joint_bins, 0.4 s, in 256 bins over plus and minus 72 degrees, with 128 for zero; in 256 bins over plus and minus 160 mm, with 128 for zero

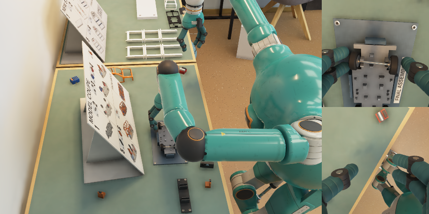R joints -8 112 69 120 -57 105 21, 337 -328 179, 0 0 -100, -87 -50 0, 45, tips 0 -32 145, 12 30 146, -12 30 146. L joints 119 33 -71 95 -85 94 -92, 452 -48 34, -1 0 -100, -100 0 1, 69, tips 0 44 145, 12 -42 146, -12 -42 146. Torso joints 374. Base. Camera 556 928 1002, -6 -74 -67, -100 8 1

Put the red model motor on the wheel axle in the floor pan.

128 128 128 128 128 128 128 91 128 128 128 128 128 128 128 128 128 128 128 128 130 128 128 130 140 128 128 128 128 128 128 128 128 128 128 128 128 128
